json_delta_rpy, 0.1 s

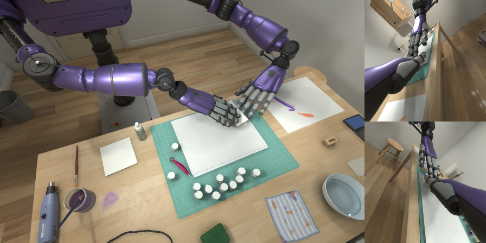R 745 443 733, 20 9 -98, 40 90 16, 53, tips 97 182 130, 49 253 167, 10 269 177, -31 254 171, -69 210 155. L 735 783 712, 20 -16 -97, -40 89 -22, 51, tips 98 -182 130, 47 -252 169, 9 -267 179, -31 -254 170, -69 -214 149. Camera 1176 149 1507, -50 19 -84, 35 93 1

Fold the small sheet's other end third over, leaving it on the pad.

{"right": {"position": {"x": 0.2, "y": 0.1, "z": -4.5}, "grip": 0.31, "middle": {"middle_x": -1.1, "middle_y": 0.0, "middle_z": 0.8}}, "left": {"position": {"x": -4.0, "y": 1.4, "z": 4.6}, "grip": 0.31}}
